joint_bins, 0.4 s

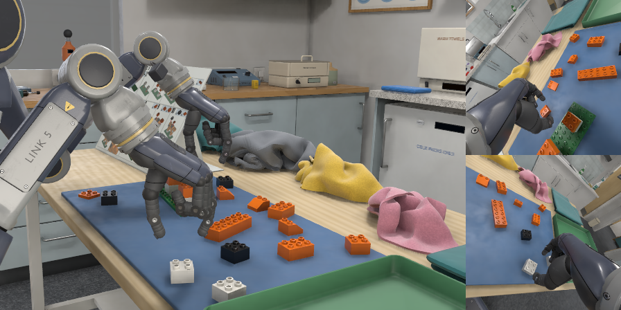R joints -35 -5 22 142 -18 -105 24, 333 -208 84, 0 0 -100, 93 -36 0, 27, tips 15 18 124, 15 76 125, 6 44 75, -10 40 66, -22 39 60. L joints 9 38 -26 99 24 -95 -5, 523 75 109, 0 0 -100, -85 53 0, 24, tips 15 -20 124, 15 -75 126, 6 -44 74, -10 -40 66, -21 -39 59. Torso joints 534. Base. Camera 44 -829 338, 50 84 -22, 86 -51 2

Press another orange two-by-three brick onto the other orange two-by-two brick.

128 128 128 128 128 128 128 73 128 128 128 128 128 128 128 128 128 128 128 128 128 128 128 106 162 127 67 161 151 89 64 128 128 128 128 128 128 128 128 128 128 128 128 128 128 128 128 128 128 128
